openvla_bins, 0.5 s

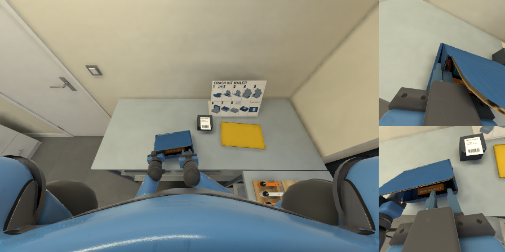R -17 155 743, -13 -26 96, 99 -9 11, 28. L -212 152 840, -15 -43 89, 96 -27 4, 6. Base. Head 0 58. Camera 904, 0 -53 -85

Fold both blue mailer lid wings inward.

93 104 88 80 137 113 77 128 128 128 128 128 128 10 128 128 128 128 128
